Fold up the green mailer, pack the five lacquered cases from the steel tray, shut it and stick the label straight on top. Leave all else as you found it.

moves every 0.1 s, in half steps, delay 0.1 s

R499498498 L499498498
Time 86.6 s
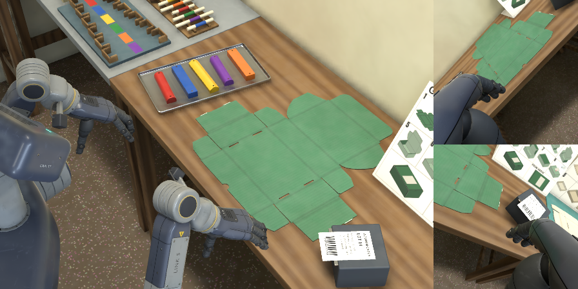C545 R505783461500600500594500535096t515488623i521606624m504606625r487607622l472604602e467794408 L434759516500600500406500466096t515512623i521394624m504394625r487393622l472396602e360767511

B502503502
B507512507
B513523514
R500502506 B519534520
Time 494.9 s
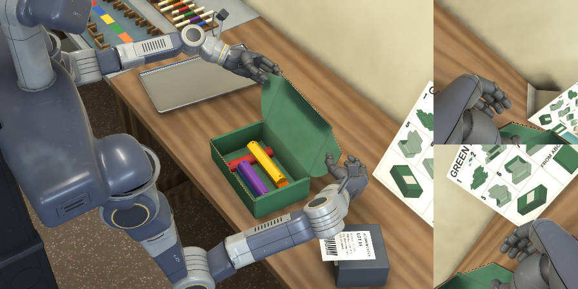C545 R567773513481512597589544512039t515520624i521574625m504574626r487575622l473577610e482787444 L533773587561511422432457441040t515481624i521426625m505426625r487425622l473423609e408761587

hold
R498500499
hold
Rt500504500i500497500m500496499r500496500l500497500 L496498499t500496500i500503500m499504500r501504500l500504500
R498496499502498499500t500503500i500499500m500498499l500496500 L492496500501498498500t501495499i500501500m499500500
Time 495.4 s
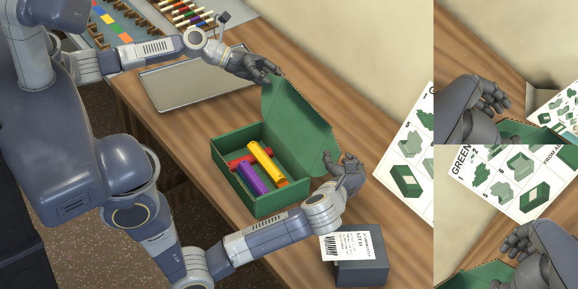C545 R567773514481512597589544512039t515520624i521574625m504574626r487575622l473577610e482787445 L534773585561511422432457441040t515481624i521426625m505426625r487425622l473423609e409761587

R499494504503496497500t501507499i499497499m500497499r500494500l500494500 L490496499503496497500t501491499i500503500m500501500r500505500l500506500
R499494504501496496500t500503500i500496500m500496500r500495500 L488494499503496497500t500496500i500505500m500505500r500505500l500505500
R497494503501496496500t500503501i500491501r500495500l500496500 L488494499501496496500i500509500m500507500r500505500l500505500
R498496501i500495501m500496501r500495500l500495500 Lt499498500i500504500m500505500r500505500l500505500
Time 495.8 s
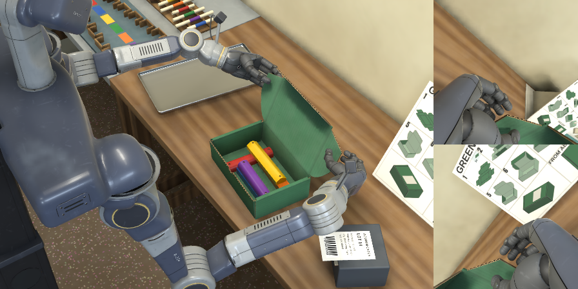C545 R567773515479511597590542514030t516525623i521571625m504571625r487569622l473571610e482787445 L533772585563511423433459439029t516473624i521430625m504428625r487431622l473429609e406762586

Rt500503500i500495500m500496500 Lt500497500i500504500m500505500
Rt500505500m500495500 L498498499t500496500r500502500
Rt500505500i500494500m500495500r500495500l500494500 Lt500492500i500504500m500505500r500505500l499504500
Rt500504500m500495500 Lt500497500i500504500m500505500r500505500l499504500
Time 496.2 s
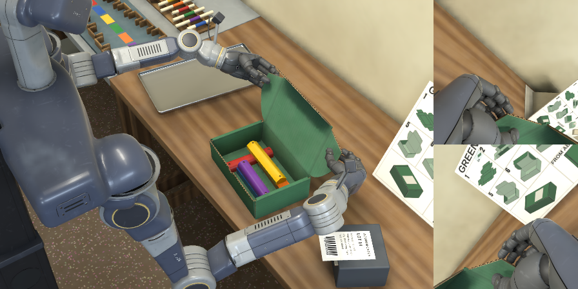C545 R566772516478511597590541516022t515528624i521564625m504565625r487564622l473567610e483787445 L532772585564511424433459438020t515471624i521436625m504435625r488436622l473433609e405763586

R498498499t500505500i500495500m500495500r500495500l500494500 Lt500496500i500504500m500505500r500505500l500505500
Rt500505500i500497500m500495500 Lt500497500i500504500m500504500r500503500l500504500
Rt500503500i500499500m500499500 Lt500498500i500501500m500500499
Rt500504499i500497499m500499500 Lt501493498i500503499m500501499
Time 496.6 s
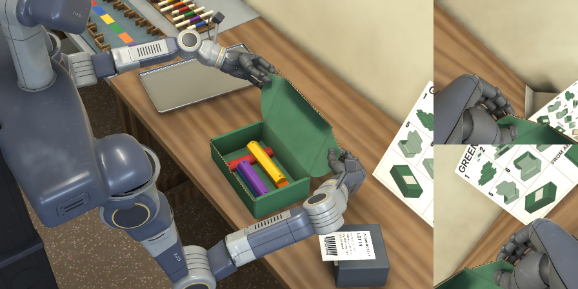C545 R566772516478511597590541515009t516534625i521558626m504558625r487558622l473560610e483787445 L532772585564510424433459438009t515465624i521441625m504441625r488441622l472439609e405763586

Rt500509497i500494498m500497499 Lt500499500i500501500m500501500
Rt499501500i500499500m500499500 Lt500495498i500503499m500502500
Ri500502501l500500499 Lt501491497i499505498m500503499r500505500l500504500
Lt501489496i499506498m500503499r500501500l501500500
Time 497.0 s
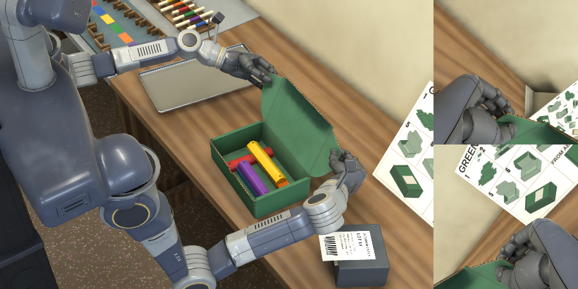C545 R566772516478511597590541516003t515538624i521556625m504557625r487558622l473560610e483787445 L532772585564510424433459438004t515462623i521443624m504443625r488442622l472440609e405763586

Rt500498500i500501500m500495500r500495500l500499500 Lr500504500l501501500
Rm500495500l500501500 Lr500503499l500501500
Rt500499500m500495500r500497500 Ll499501500
Rt500502500i500499500m501500500r500499500l500499500 Lm500502499
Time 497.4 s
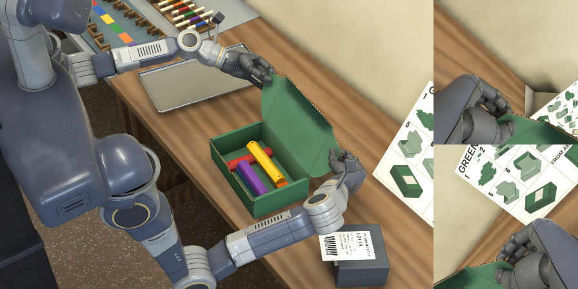C545 R567772516478511597590541515005t515536624i521557625m504554625r487555622l473560609e483787445 L532772585564511424433460438000t516460623i520445624m504444624r487444622l472441609e405763586

Rt501508498i500496499m501500499r500498499l500500501 Lt501491497l500502500
Rt501513496i499493498m501498498r501498499l500499500 Lr501503499
Rt501514495i499493497m500496498r501497499l500499500
Rt501511496l500498499 Li500504499
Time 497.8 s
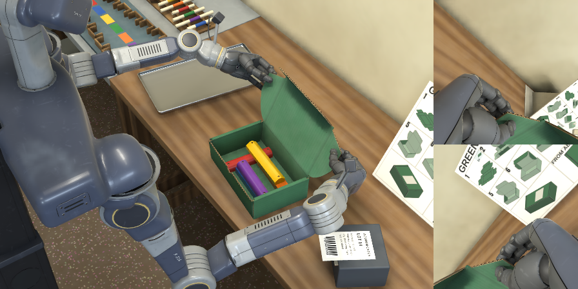C545 R566772516478511597590541516000t515539623i521554625m505554625r487555622l473560609e483787445 L532772585564510424433460438000t516459623i520445624m504444624r487445622l472442610e405763586

Ri500495498l500499500 Ll500502499
hold
R497498497500502500500 L497498497502498501500
R495496495499506498500l500499500 L495496496502496501500
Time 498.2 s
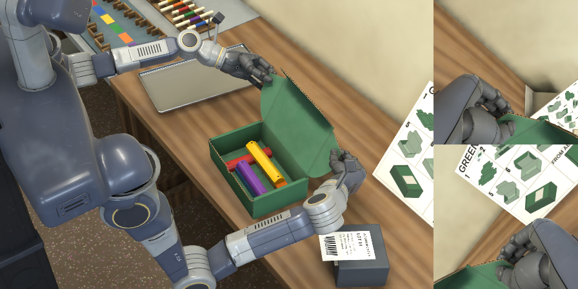C545 R566772516478511597590541515000t515540623i521554624m504554625r488554622l472558609e483787445 L532772585564511424433460438000t516459623i521445624m504445624r488445622l472443609e405763586

R489494495497508497500 L491494495503492503500i500505498
R487492494496512499500 L488494492505488504500l501500500
R483492495494514498500 L484492489507484504500
R481492495493516496500 L485492485507482504500
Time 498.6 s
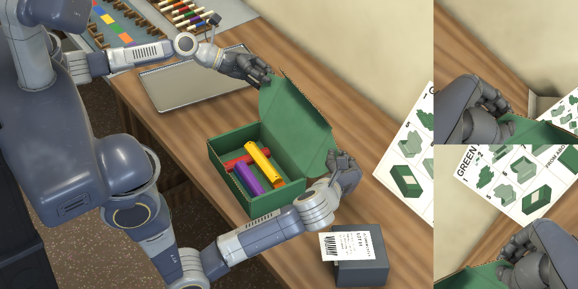C545 R565771515486514598591540508000t515540623i521554624m504554625r488554622l472558609e479788444 L530772584569514429438461432000t516459623i521445624m504445624r488445622l472442609e402762587

R480492496493520496500 L486492484507482504500m500502500l500501500
R478492498493520496500 L485492479507482504500
R477490502493520494500 L486492475510480503500
R474492505491522493500 L489492472510478503500e501552461
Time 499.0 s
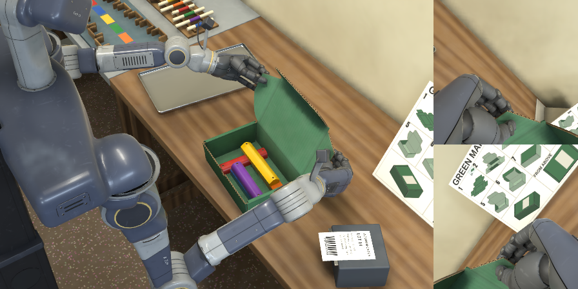C545 R562770514501521598593536492000t515540623i521554625m504554625r488554622l472558609e472790443 L527770582578520441450464421000t516459623i521445624m504445624r488445622l472442609e396758589

R471492506493522494500 L491492473508478502500
R473494509493518494500 L494492471508480502500
R471496513493516496500 L494494469508482502500
R471498513495516496500 L494496469506484502500
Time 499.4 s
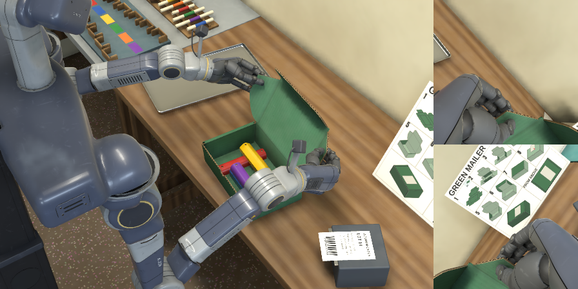C545 R558769514518526595592531474000t515541623i521555625m504554625r488554622l472558609e465791442 L525769579586525456464470412000t516458622i521444625m504444625r488445622l472443609e396770579

R472498511495514496500 L494498471506484502500
R473498509495514496500 L492498471506484502500t500493498i499507498m501503499l500501500
R473500507497514497500 L491498473506486502500
R475502507497512497500 L491500473505488504500
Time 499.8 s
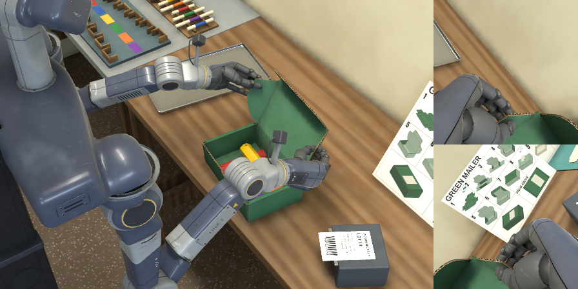C545 R553768515530529591589526462000t515540623i521554624m504554625r488553622l472558609e461791440 L523768575591528468476474407000t515459623i521445625m504444625r488445622l472443609e398779569

R475504507495512496500 L491502474503488503500
R475504507494512498500 L493504475504488501500
R477506508496512499500 L493506475503488503500e511512474
R477508508496510499500 L493506475503488503500e510510480
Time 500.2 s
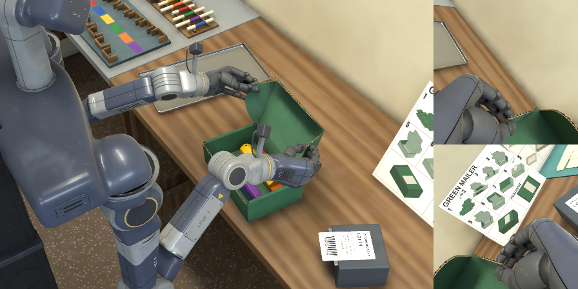C545 R549768516540531586585522453000t515540623i521554624m504554625r488554622l472558609e459791439 L521768571593530479485478404000t515460623i520445625m504444625r488445622l472444609e400783561

R477510508496510499500 L493508475503488503500
R477510508496510499500 L494510476503490503500
R477512506496508499500 L494512477503492503500
R479514507496508501500 L494514477503494503500
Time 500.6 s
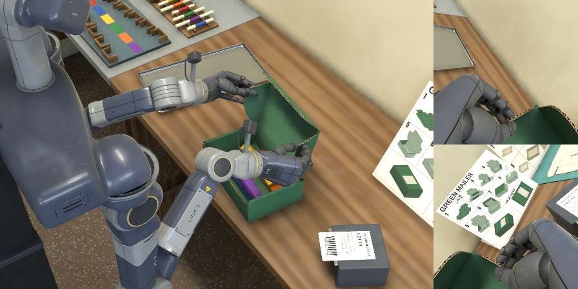C545 R545768516548531582581519445000t515539623i521553624m504555625r488554622l472558609e459791438 L519768568594531489494481402000t515460624i520446624m505444625r488445622l472444609e402785557

R479514507496506501500 L494516477501494502500
R482516505498504499500i500496499m500494497l500499500 L493516479501494502500t501490496i500505498m500504498r500501500l500501500
R482518505498504499500 L495518480501496502500
R482518505498504499500 L495520480499496502500
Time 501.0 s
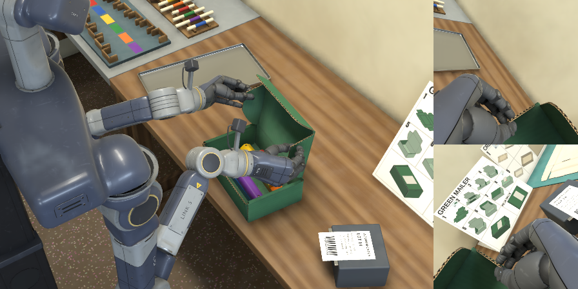C545 R542769516553531579579517440001t516539624i521553624m504555626r488554622l472557609e458791437 L517769565595530495500484401001t516461624i521445624m505444625r488445622l473444609e401787551

R482518505498504499500 L493520479499498502500
R484520504 L495520482499498502500
R488520505498500501500 L496518484
R490518506 L500518485499502504500
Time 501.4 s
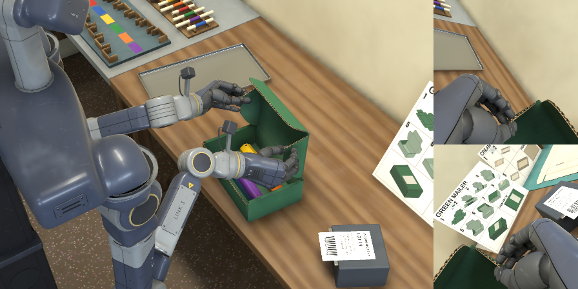C545 R539770515557530577577514438001t516539624i522554625m504555626r488553622l473557609e456791435 L515770563596529499503486401002t516461623i521445624m505443625r488445622l473445609e399789545

R494516507t499511497m501493497l500499500 L501516488499502504500
R498514508499498504500
hold
hold
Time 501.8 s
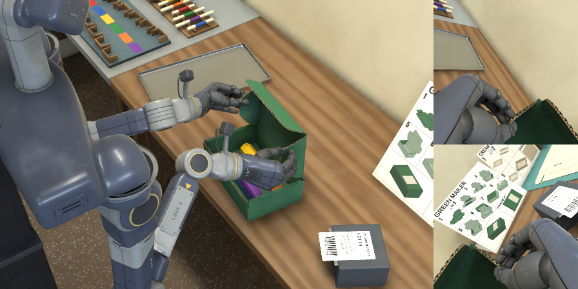C545 R538771515558530576576514437001t516539624i522554625m504555626r488553621l473556609e456791434 L514771563596529500504487401002t516461623i521445624m505443625r488445622l473445609e398790542

R498510508
hold
R496508507t499505498i499497499m500496498r500499500 L504510493t500495498i500503499m500503498
R493504509499498502500t500499500i500499500m500499500r500499500 L502506492t501500500i500501500m500501500r501500500e498498506
R492502508t500498500i500501500m500501500r500501500l500502500 L500504492t500501500i500498500m500498500r500498500l500498500e498498506
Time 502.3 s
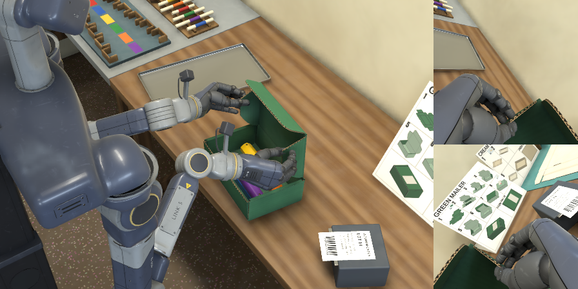C545 R538771515558530576576514437001t516539624i521555625m504556626r488553622l473556609e456791434 L514771563596529500504486401003t516461623i521444624m504443625r488445622l473445609e398790542

R492500508t500498500i500503500m500503500r500503500l500503500 L500502494t500501500e499500504
Rl500503500 L500502494e499500502
R495500503 L499502496499502502500e498500499
L497502495e497502495
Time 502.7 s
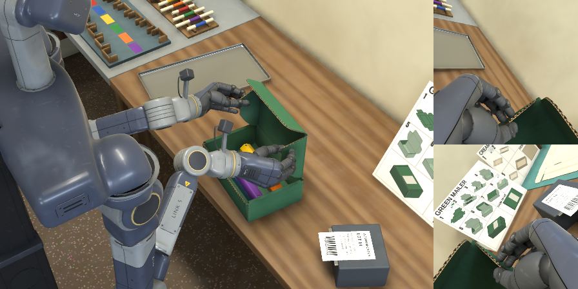C545 R537770516557530576576515437008t516536624i522559625m504559626r488556622l473559609e456791434 L514770562595530499503486401007t516463624i521441625m504440625r488443622l473443609e398789543

R494502498i500498499 L495504495i500502500m500501500e495502488
R490504497 L491504493e489502487
R489506495501500498500m500499499 L490506491i500503499e487502488
R487506494i500497499 L488506490501500498500e483502493
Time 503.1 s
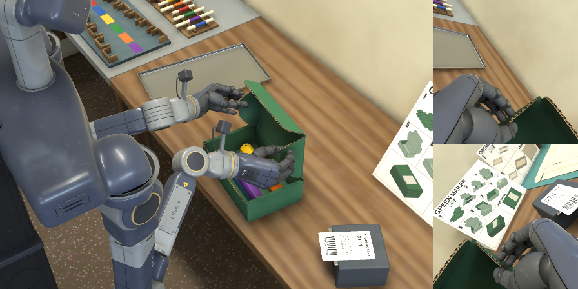C545 R536771516557531576576515437008t516536624i522559625m504560626r488556622l473559609e456791434 L513771561595530498503486401007t516463624i521441625m504440626r488443622l473443609e397790541

R485508494 L488508492i499504499e481500501
R485508494501500498500 L488508492501502498500i499504499e480496513
R487508494i500497499 L488510492501502498500t500499500m500501499e480492528
R487508494501500496500 L486510492501500498500
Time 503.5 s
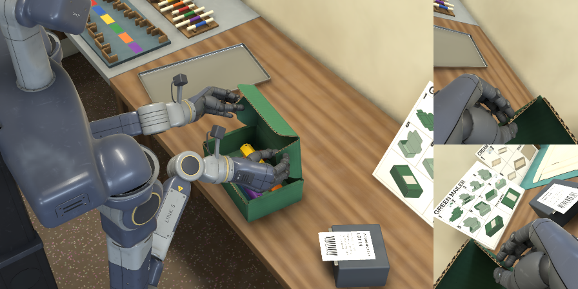C545 R533773515558529576577514437008t516536624i522559625m504559625r488556622l473559609e453790431 L510772560596529498502486401007t516463624i521442625m504441626r488443622l473443609e393789541

R487508496503500497500 L488510490503500497500
R487510496503498497500i499497499 L488510490i500504498
R487510494 L488512492501500498500t500499499
R488512492501500496500i499496499 L488512492501500496500
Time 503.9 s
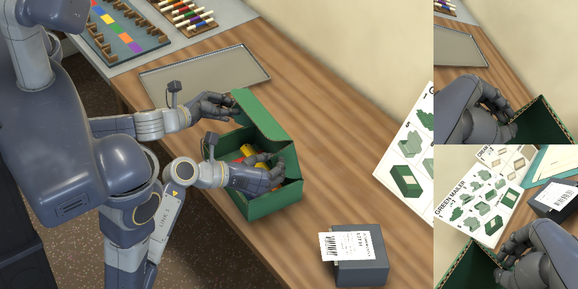C545 R530775514558527577577513438008t516536624i522558625m504559625r488556622l473559609e450790427 L508775559596527498502487401006t516463624i521442625m504441625r488443622l473443609e390787549

R489512495 L490512493i500504499m500500501
R489512495501500498500 L490512493501500498500
R489512495503500497500 L490512493501500496500
R489514495 L489512495
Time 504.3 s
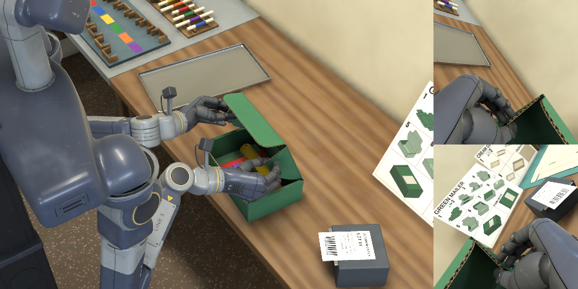C545 R528777512559525577577512438008t516535624i522558625m504559625r488556622l473559609e448789424 L505777558597524499502488401006t516463623i521443624m504441626r488443622l473443609e387785553

R491512495501500498500 L491512495502502499500
R491512495501500496500 L491514493503502497500t501498500
R491514493503498497500 L491514495
R491514493i500497500 L491514495501502498500
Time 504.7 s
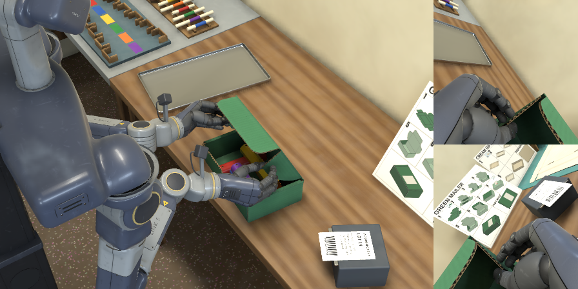C545 R526780511559522578578511438008t516535624i522557625m504559625r488556622l473559609e445788421 L503780557598522499501489401006t516463623i521443624m504441626r488443622l473443609e385783557

R493512494501498498500t500501500 L491512495501502498500
R495510496501498496500t500502499 L493510496501502496500
R495508496i500498499 L497508497t500499500
R497506497 L497506497t499499500
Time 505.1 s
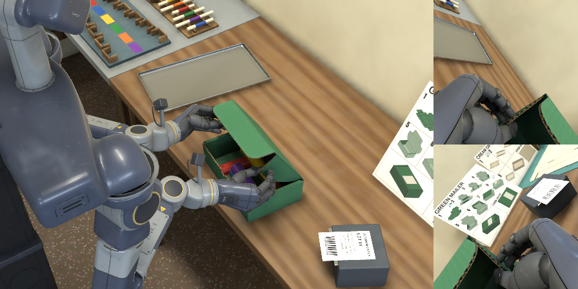C545 R525782510559521578578510439008t516535624i522557625m504559625r488556622l473559609e443786418 L502782556598520498500490401005t517462623i521443624m504441626r488443622l473443609e383781560

Li499503499
hold
R498500499
Ri499498499
R498500499501498498500 L499500498502502501500
R498502499499496498500t500501500i499498499 L499502498504502499500
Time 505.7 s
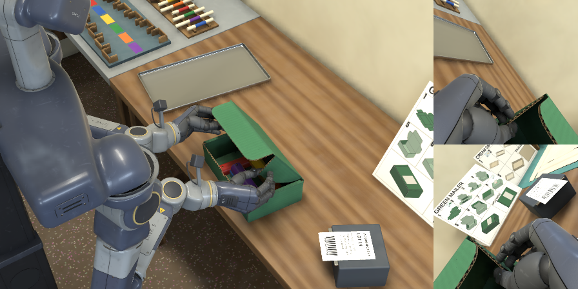C545 R524783510559520578579510439007t516536624i522557625m504559625r488556622l473559609e443786418 L501783556598520498499490401005t516462624i520443624m504441626r488443622l473443609e382780561

R497506497497496495500 L497504497506502500500
R495508496495496495500 L495506496508504500500
R495510496494494492500 L494508498510506501500
R495510496494492490500 L494510498510506501500t500499499e490492507
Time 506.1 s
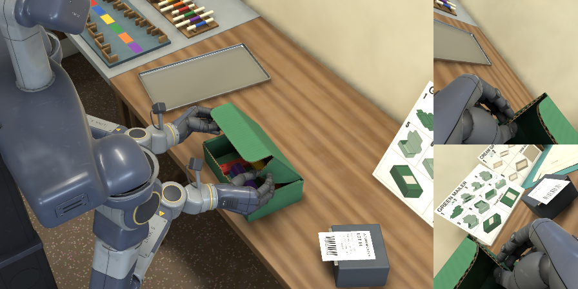C545 R524784510557520580580506441007t516536624i521558625m504559625r488556622l473559609e441785416 L501784556598520497498494400005t516462624i520443624m504441626r488443622l473443609e382779563

R495510495494494492500 L495510496510506501500i501502500e486496498
R495510495494494492500t500501500i501498499 L495510496510506501500e484500491
R495508496495494495500 L495508496508504500500t500499499e485502487
R497508497495496495500 L497508497506504500500e487504486
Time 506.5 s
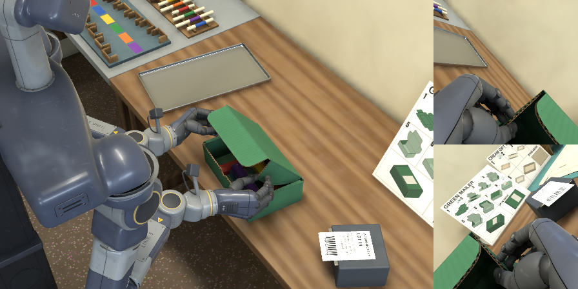C545 R523786509554520581583498445008t516536624i521558625m504559625r488556622l474559609e440784413 L500786556598521494493502400005t516462623i521443625m504441626r488443622l473443609e379778563

Ri500496500l497501500 Le492502492
R498504499i499496500l496501500
hold
Ri499496499l495500501 Lt500500501i499503498
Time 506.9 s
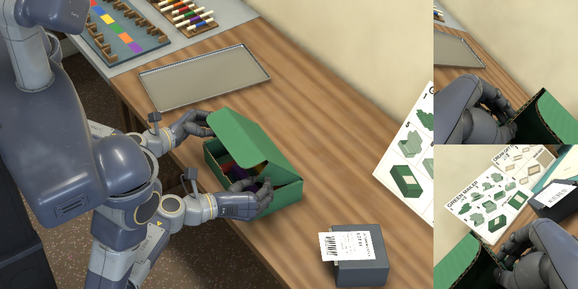C545 R523787509553521582584495446008t516536624i522558626m504559625r488556622l475559609e439783412 L499787556598521493491505400005t516462623i522442625m504441626r488443622l473443609e377778561

Rl495500501
Rt499495500i499502499m500506500r500509500l495506501
Rt499494500i499504499l495509500 L498500499
Rt499491500i499507499m500507500r500509500l494511500 L498500501
Rt499493500i499509499m500506500r500506500l496510499 L498498501e493500494
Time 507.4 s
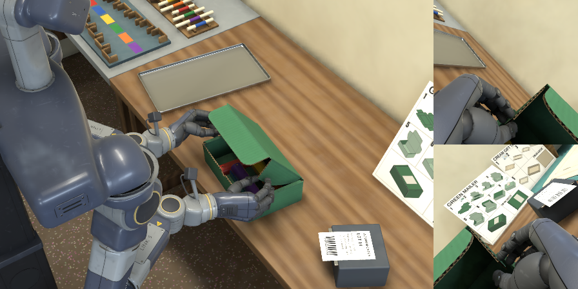C545 R522787509553521582584495447017t515531624i521562625m504564625r488564622l472566609e439783412 L499787556598521492491505400005t516462624i521443624m504441626r488443622l473443609e377778561

R493496494500498500500t500495500i499508500m500505500r500505500l501505500 L498498501t500501500i500501500m500499499r500499500l500499500e494502492
R484494483t500497500i500505501 Lt499502500i500498501r500497499l500495500
R479492471498498499500i501501501l503500500 Lt499503501i500496502
R477490464496498501500l501499500
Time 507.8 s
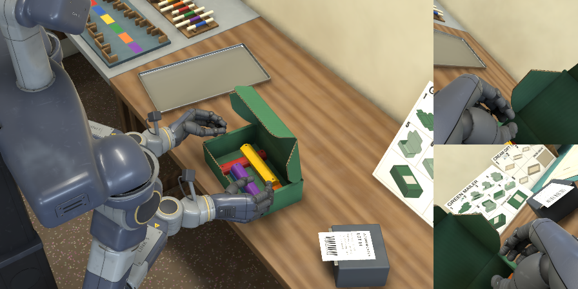C545 R520787507552521582585495447030t515525624i520570625m504569625r488569622l472573609e438782410 L499787556598521492491505400006t516463624i521444624m504441625r488441622l473440609e376779560

R485486458489494503500e464468465
R500482454480486505500
R515476454474482505500
R520470460472482504500
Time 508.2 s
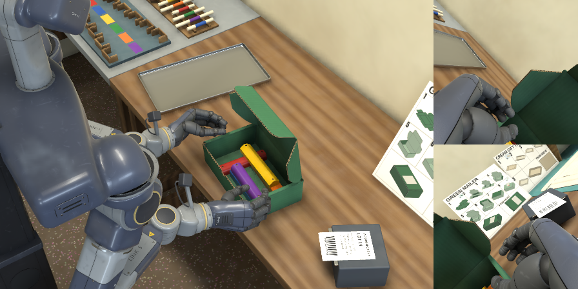C545 R519784498545533583589492455030t515524624i521569625m504569625r488569622l472572609e431776403 L499787556598521493491505400009t515465625i521441625m504440625r488440621l473438609e376778560

R524466467472482504500
R527462477472480504500
R530460488471480506500t500495500i500505500m500505500r500505500l500505500
R530460496469480506500e589532509
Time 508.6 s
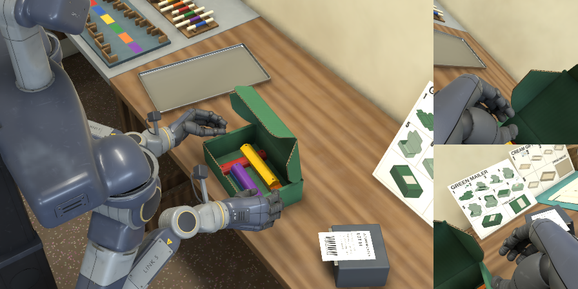C545 R524777491532551580595487470030t515524624i521569625m504570625r488570622l472572609e436774397 L499787556598521493491505401009t515465625i521441625m504440625r488440621l473438609e376778560

R527462501469480506500t500492500i500508500m500508500r500508500l500508500e580542539 L498500499
R524462505469480506500t500493500i500506500m500506500r500507500l500506500e565554581
R517466507474482503500t500493500i500506500m500506500r500507500l500506500e543558612
R506476508481486503500t500493500i500506500m500506500r500506500l500506500e521548618
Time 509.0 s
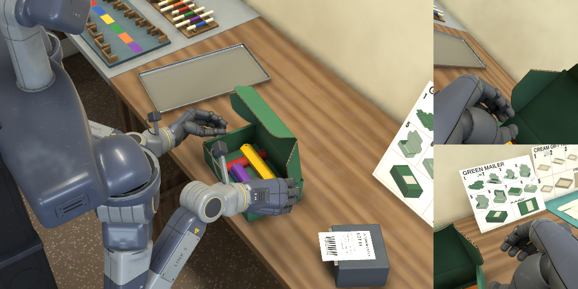C545 R529769492517569570598487488047t515516624i521578625m504578625r488579622l472581609e453783405 L499787556598521493491505400009t515465625i521441625m504440625r488440621l473438609e376778560

R502482507482490503500l500504500e501536635
R500484506485492502500e486522668
R495488509482490503500l500501500e479502692
R491486516480488505500e491478693
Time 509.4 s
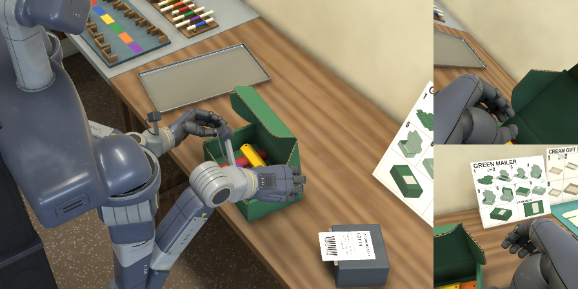C545 R529766493510578562599489497058t515510624i521583625m504583625r488583622l472585609e454791436 L499787556598521493491505400009t515465625i521441625m504440625r488440621l473438609e376778560

R493476523480486505500e514460664
R492474529476484504500e526450636
R490474535474480505500e533448611
R487476540472480504500e532452584
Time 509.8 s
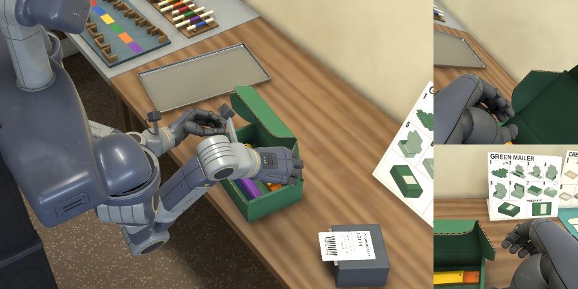C545 R527762499500587549599494510058t515510624i521583625m504583625r488583622l472586609e456784472 L499787556598521493491505400009t515465625i521441625m504440625r488440621l473438609e376778560

R484480543472480504500
R481486545472480504500
R483492545474482505500e508468540
R480498548474482505500e487464540
